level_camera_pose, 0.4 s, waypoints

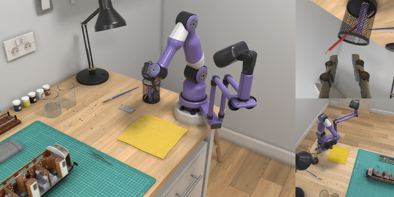R 26 654 1252, 11 54 83, -95 31 -7, 27. Camera 807, 0 52 85, 100 0 0
R506663563511554583405531493027

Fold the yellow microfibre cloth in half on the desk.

R510662555511570570427553458027
